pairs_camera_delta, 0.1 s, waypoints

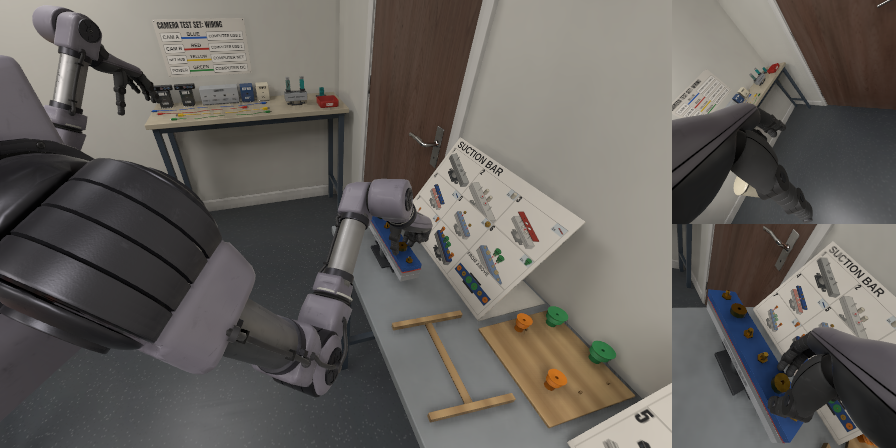R 167 53 778, -1 79 62, 70 -43 57, 37, tips 14 20 124, 23 73 125, 5 73 125, -11 40 64, -27 38 57. L -556 -338 873, -1 79 62, -35 58 -74, 96, tips 15 12 123, 26 -105 124, 5 -106 125, -16 -106 122, -40 -102 103. Base. Camera 623, 1 -79 -62

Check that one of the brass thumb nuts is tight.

R: position x=+0 y=-2 z=-1 rotation rx=+0.0 ry=-0.3 rz=-0.2 grip=-1 thumb thumb_x=+0 thumb_y=+1 thumb_z=+0 index index_x=+0 index_y=+0 index_z=+0 middle middle_x=+0 middle_y=+1 middle_z=+0 ring ring_x=+0 ring_y=+0 ring_z=+1 little little_x=+0 little_y=-1 little_z=+2 | base forward=+0 left=+0 turn_left=+0.0
